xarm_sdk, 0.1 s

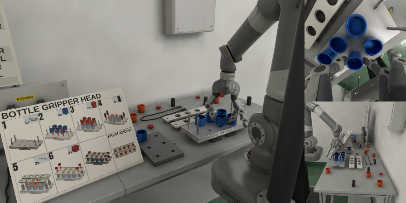R 348 -103 91, -1 9 -100, -77 -64 -5, 38, tips 0 -33 175, 30 99 175, 0 29 178, -30 99 175. Base. Camera -268 625 524, 80 -48 -36, -53 -85 -4
arm.set_servo_cartesian([348.3, -103.2, 91.1, -177.1, 4.5, -50.0])
arm.set_gripper_position(214)
arm.move_thumb(0.0, -33.0, 175.1)
arm.move_index(30.3, 99.5, 174.8)
arm.move_middle(0.0, 28.7, 177.8)
arm.move_ring(-30.3, 99.0, 175.1)
base.move(0.0, 0.0, 0.0)

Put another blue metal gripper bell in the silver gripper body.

arm.set_servo_cartesian([347.5, -103.8, 85.8, -177.1, 4.5, -50.0])
arm.set_gripper_position(130)
arm.move_thumb(0.0, -4.5, 164.9)
arm.move_index(30.3, 99.3, 174.9)
arm.move_middle(0.0, -14.4, 156.8)
arm.move_ring(-30.3, 98.9, 175.1)
